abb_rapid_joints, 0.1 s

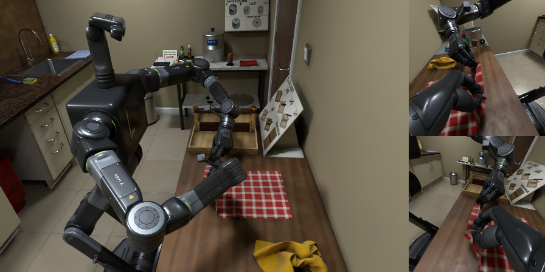R joints 66 46 -75 100 117 -68 -31, 354 -90 128, -46 13 -88, 15 99 7, 0, tips 16 44 122, 23 59 124, 6 56 124, -10 43 55, -22 42 50. L joints 87 45 -105 104 131 -47 -34, 349 64 125, -44 -17 -88, -23 97 -7, 0, tips 16 -42 123, 24 -55 125, 7 -54 124, -10 -43 56, -22 -42 50. Torso joints 332. Base. Camera 448 -876 833, -11 84 -54, 99 11 -4
T_ROB_R: MoveAbsJ [65.7,45.9,-74.7,99.6,117.3,-67.7,-30.8], vmax, fine, tool0;
T_ROB_R: g_MoveTo 0.0;
T_ROB_R: Set_thumb [15.9,44.0,121.7];
T_ROB_R: Set_index [23.2,59.1,124.5];
T_ROB_R: Set_middle [6.0,56.1,123.8];
T_ROB_R: Set_ring [-10.0,42.8,55.5];
T_ROB_R: Set_little [-21.7,41.9,50.4];
T_ROB_L: MoveAbsJ [87.4,45.0,-105.1,103.6,131.1,-47.1,-34.0], vmax, fine, tool0;
T_ROB_L: g_MoveTo 0.0;
T_ROB_L: Set_thumb [16.4,-42.4,122.7];
T_ROB_L: Set_index [24.4,-55.2,124.8];
T_ROB_L: Set_middle [6.6,-54.5,124.2];
T_ROB_L: Set_ring [-10.3,-42.6,55.8];
T_ROB_L: Set_little [-21.8,-41.7,50.5];
Set_torso [331.9];
Set_base [0.0,0.0,0.0];

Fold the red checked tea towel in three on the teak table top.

T_ROB_R: MoveAbsJ [65.0,47.4,-74.7,102.8,116.7,-66.6,-29.5], vmax, fine, tool0;
T_ROB_R: Set_thumb [16.7,52.5,118.6];
T_ROB_R: Set_index [22.3,53.0,122.3];
T_ROB_R: Set_middle [5.6,52.0,121.6];
T_ROB_R: Set_ring [-10.5,42.6,55.6];
T_ROB_R: Set_little [-21.3,41.9,50.3];
T_ROB_L: MoveAbsJ [87.6,46.3,-105.6,106.5,129.8,-45.8,-32.5], vmax, fine, tool0;
T_ROB_L: Set_thumb [16.4,-54.3,117.7];
T_ROB_L: Set_index [21.8,-47.9,121.9];
T_ROB_L: Set_middle [6.1,-48.8,121.7];
T_ROB_L: Set_ring [-10.6,-42.9,55.7];
T_ROB_L: Set_little [-21.0,-40.9,51.1];
Set_base [10.7,0.0,0.0];
